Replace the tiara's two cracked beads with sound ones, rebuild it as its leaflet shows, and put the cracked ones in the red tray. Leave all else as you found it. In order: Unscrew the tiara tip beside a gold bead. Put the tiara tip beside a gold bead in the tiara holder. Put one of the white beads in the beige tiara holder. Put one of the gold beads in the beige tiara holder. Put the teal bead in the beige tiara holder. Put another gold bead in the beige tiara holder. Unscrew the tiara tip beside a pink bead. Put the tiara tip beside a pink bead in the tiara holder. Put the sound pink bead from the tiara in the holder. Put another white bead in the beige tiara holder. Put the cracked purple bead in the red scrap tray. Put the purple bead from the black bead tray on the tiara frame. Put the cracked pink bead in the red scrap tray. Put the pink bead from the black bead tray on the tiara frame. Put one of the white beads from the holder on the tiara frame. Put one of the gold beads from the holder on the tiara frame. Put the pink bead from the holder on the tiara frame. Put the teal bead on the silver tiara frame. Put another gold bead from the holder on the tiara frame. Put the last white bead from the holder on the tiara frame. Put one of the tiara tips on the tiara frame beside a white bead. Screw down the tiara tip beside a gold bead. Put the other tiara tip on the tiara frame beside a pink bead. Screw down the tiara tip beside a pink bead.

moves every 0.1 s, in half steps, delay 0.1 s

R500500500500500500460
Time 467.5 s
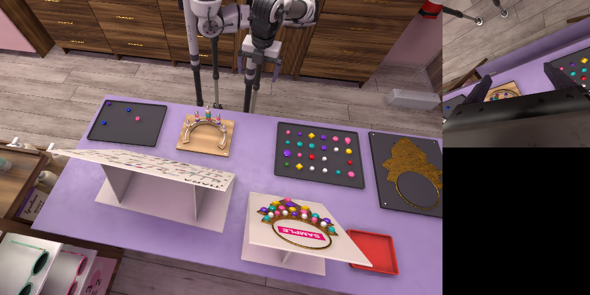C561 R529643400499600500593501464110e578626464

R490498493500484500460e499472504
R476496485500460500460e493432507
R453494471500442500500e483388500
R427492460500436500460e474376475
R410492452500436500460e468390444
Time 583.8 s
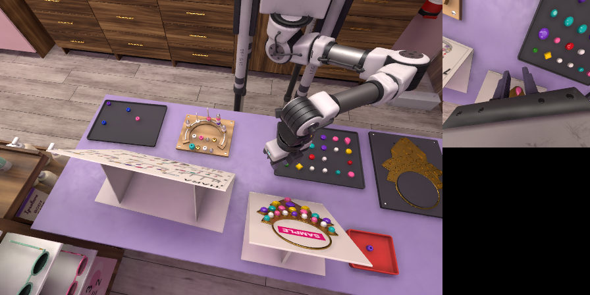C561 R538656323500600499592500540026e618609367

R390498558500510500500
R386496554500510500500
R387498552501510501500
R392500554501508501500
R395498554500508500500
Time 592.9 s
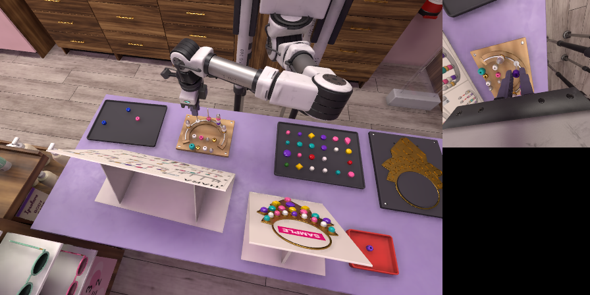C561 R476659375500600500519500598015e559603340

R501532499
R499540499
R499546501
R497538500
R499526499500500500515
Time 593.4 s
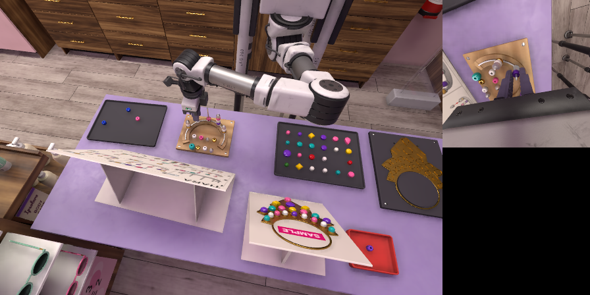C561 R476668375501600500519500598015e559607339

R499514499500500500511
hold
R499504499
R500502500
hold
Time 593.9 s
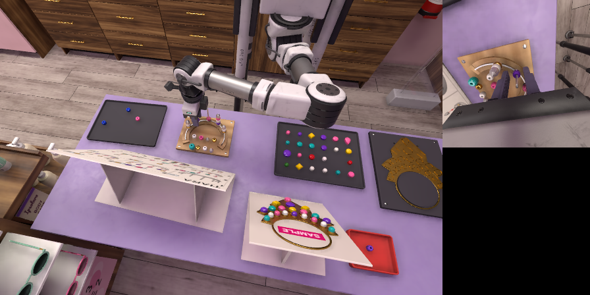C561 R476672374501600500519500598027e558609338

hold
hold
hold
R500484500
R501468501
R500446500
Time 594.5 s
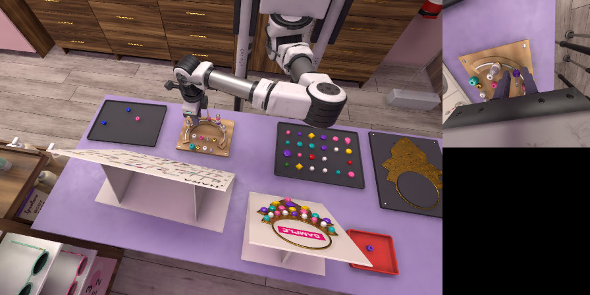C561 R476670375500600500519500598026e558608338

R504434499
R518426501
R537430505
R548458508
R547496507
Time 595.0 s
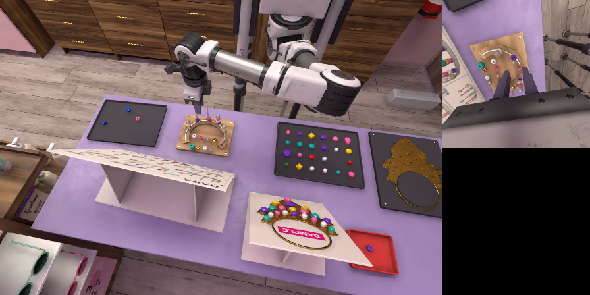C561 R481653375500600499519501598026e563601341

R530542504
R510570501
R500578500e496538487
R500570500e498536487
R501550499
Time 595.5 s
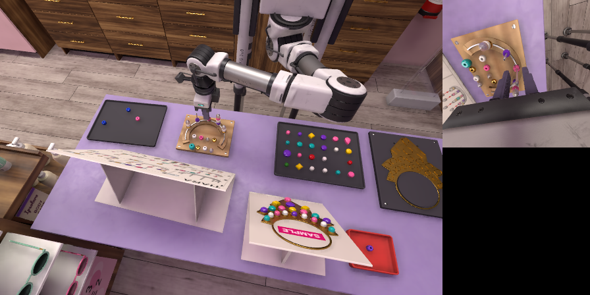C561 R486666376501600500519500598026e568606340

R503528500
R500512500
hold
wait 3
R500500500500500500484
R500502500
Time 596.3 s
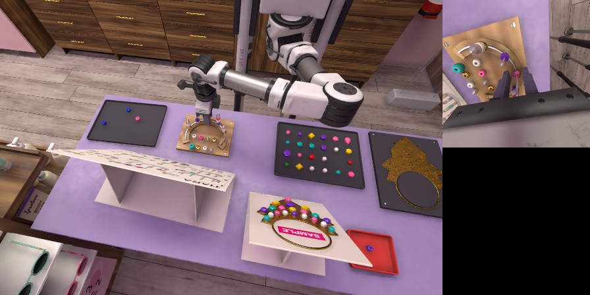C561 R486672376500600500519500598026e568609339

hold
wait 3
R501500499500500500494
hold
hold
hold
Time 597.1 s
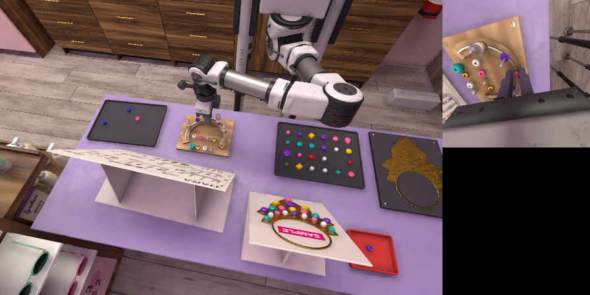C561 R486672376500600500519500598015e568609339

R500478500
R503456500
R503438500
R503434500
R501432501
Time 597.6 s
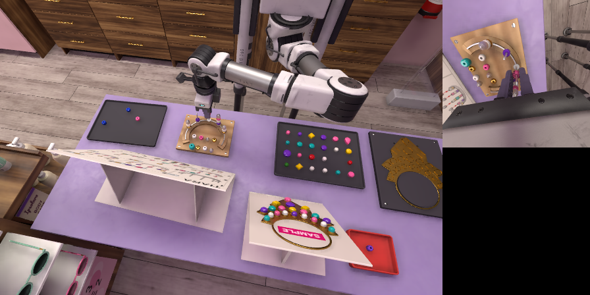C561 R486663376500600500519500598015e569606340

R501430499
R514428489500506500500
R531428471500512500500
R555444450500514500500
R570464431500514500500
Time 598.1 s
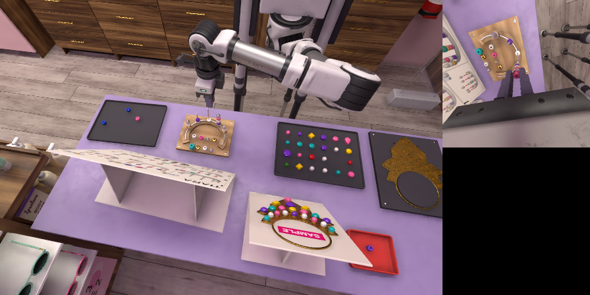C561 R490644372500600499524501597015e574600343

R583484421500514500500e597514533
R585494418499516499500e599508541
R585500418499516499500e595496551
R584504417499516499500e583502550
R585504416500514497500e578494554
